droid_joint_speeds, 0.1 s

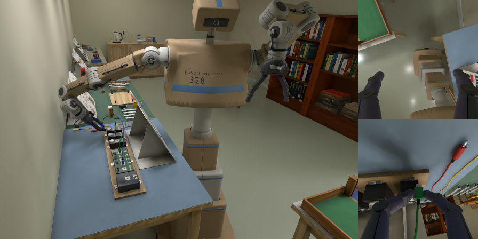R joints -3 72 -137 25 84 62 -33, -90 -571 57, -34 60 -73, -94 -30 18, 13, tips 0 -15 145, 0 15 146. L joints 137 11 -111 86 -84 46 -111, 380 152 417, 0 0 -100, 0 -100 0, 126, tips 0 75 146, 0 -74 147. Torso joints 597. Base. Camera 1165 -273 705, -90 11 -43, 10 99 4

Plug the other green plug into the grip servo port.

[0.00, 0.02, -0.08, 0.04, 0.04, -0.11, -0.02, 1.00, 0.000, 0.000, 0.000, 0.000, 0.000, 0.000, 0.00, 0.01, 0.01, 0.02, 0.00, -0.01, 0.02, 0.00, 0.000, 0.000, 0.000, 0.000, 0.000, 0.000, 0.003, 0.000, 0.000, 0.00]
